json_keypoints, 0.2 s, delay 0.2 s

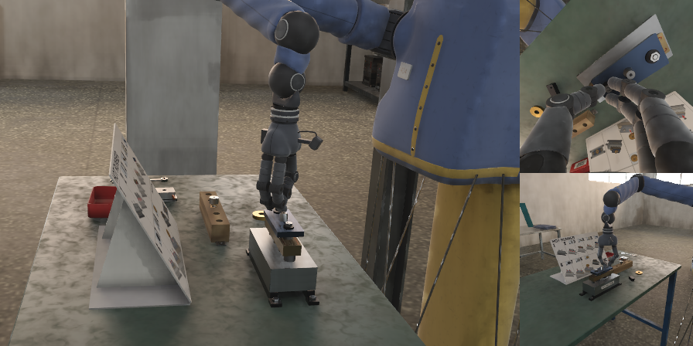R 616 185 155, 0 0 -100, 78 62 1, 2, tips 0 -13 177, 15 12 178, -15 10 178. Base. Camera 1184 1356 604, -39 -88 -29, -92 39 5
{"arm": {"points": [616.0, 184.0, 274.5, 607.9, 177.9, 154.5, 624.8, 191.3, 154.6], "thumb": [0.0, -13.3, 176.8], "index": [15.2, 11.7, 178.5], "middle": [-15.2, 9.7, 177.9]}, "base": [0.0, 0.0, 0.000]}

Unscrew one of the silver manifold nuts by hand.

{"arm": {"points": [616.8, 183.5, 274.4, 613.1, 174.1, 154.4, 621.2, 192.9, 154.4], "thumb": [0.0, -7.4, 174.7], "index": [15.2, 7.7, 176.7], "middle": [-15.2, 6.5, 176.9]}}
